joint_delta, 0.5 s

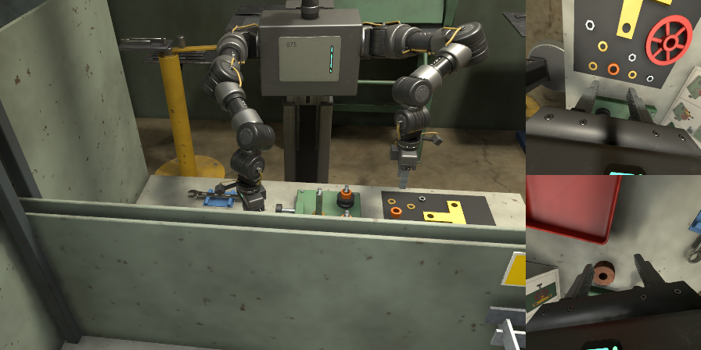R joints 98 4 -128 51 -64 29 25, 669 -170 77, 0 0 -100, -90 -45 0, 72. L joints 112 32 -121 97 -69 16 59, 550 282 150, 0 0 -100, 100 -7 0, 50. Torso joints 730. Camera 1691 -22 1019, -80 -8 -60, -7 100 -4

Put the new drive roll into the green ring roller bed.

R525698530647491420425500 L500500500500500500500500
